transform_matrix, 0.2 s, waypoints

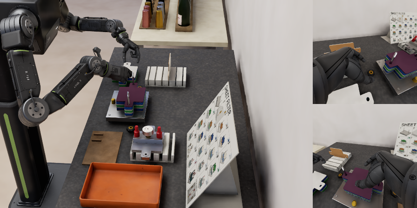R 413 -34 1000, 0 69 -73, 100 0 0, 34, tips 13 7 104, 13 71 105, 5 37 62, -8 34 55, -18 33 50. L 416 209 943, 0 -67 -74, -100 0 1, 33, tips 12 -8 105, 12 -71 106, 5 -37 63, -8 -34 56, -18 -33 49. Base. Camera 698 -1558 1882, -8 83 -56, 100 8 -1
right matrix: 0.001 1.000 0.000 0.413 0.728 -0.001 0.686 -0.034 0.686 -0.001 -0.728 1.000; gripper: 0.034; thumb: 0.013 0.007 0.104; index: 0.013 0.071 0.105; middle: 0.005 0.037 0.062; ring: -0.008 0.034 0.055; little: -0.018 0.033 0.050
left matrix: 0.007 -1.000 -0.003 0.416 -0.742 -0.004 -0.671 0.209 0.671 0.007 -0.742 0.943; gripper: 0.033; thumb: 0.012 -0.008 0.105; index: 0.012 -0.071 0.106; middle: 0.005 -0.037 0.063; ring: -0.008 -0.034 0.056; little: -0.018 -0.033 0.049
base: 0.000 0.000 0.000

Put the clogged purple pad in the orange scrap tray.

right matrix: 0.000 1.000 0.000 0.424 0.741 -0.001 0.671 -0.094 0.671 0.000 -0.741 1.003; little: -0.018 0.033 0.049
left matrix: 0.002 -1.000 0.004 0.435 -0.758 -0.004 -0.652 0.154 0.653 -0.002 -0.758 0.941; ring: -0.008 -0.034 0.055; little: -0.018 -0.034 0.049
